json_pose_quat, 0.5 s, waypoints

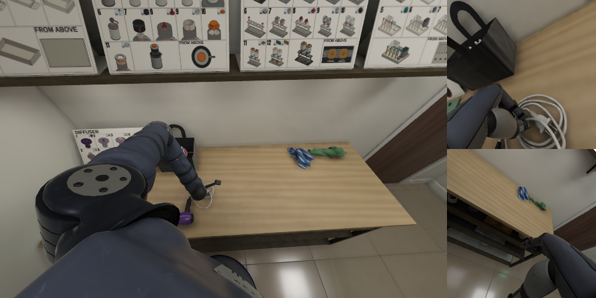R 313 -482 282, 0 0 -100, 87 50 0, 96, tips 15 -12 123, 21 106 124, 4 106 125, -13 107 122, -28 104 102. L 353 396 21, 5 -2 -100, -47 -88 0, 0, tips 16 -39 125, 17 -52 126, 6 -44 74, -10 -40 65, -21 -39 60. Base. Head 37 49. Camera 112 47 846, 52 40 -75, 61 -80 0
{"right": {"position": [0.313, -0.482, 0.282], "rotation": [0.001, 0.500, 0.866, -0.001], "gripper": 0.096, "thumb": [0.015, -0.012, 0.123], "index": [0.021, 0.106, 0.124], "middle": [0.004, 0.106, 0.125], "ring": [-0.013, 0.107, 0.122], "little": [-0.028, 0.104, 0.102]}, "left": {"position": [0.353, 0.396, 0.021], "rotation": [0.006, 0.970, -0.243, 0.025], "gripper": 0.000, "thumb": [0.016, -0.039, 0.125], "index": [0.017, -0.052, 0.126], "middle": [0.006, -0.044, 0.074], "ring": [-0.010, -0.040, 0.065], "little": [-0.021, -0.039, 0.060]}, "base": [0.000, 0.000, 0.000], "head": [0.650, 0.851]}

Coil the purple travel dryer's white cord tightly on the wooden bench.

{"left": {"position": [0.357, 0.399, 0.026], "rotation": [0.005, 0.977, -0.211, 0.025], "thumb": [0.016, -0.052, 0.121], "index": [0.018, -0.041, 0.122], "middle": [0.006, -0.044, 0.068], "ring": [-0.010, -0.040, 0.060], "little": [-0.021, -0.039, 0.055]}}
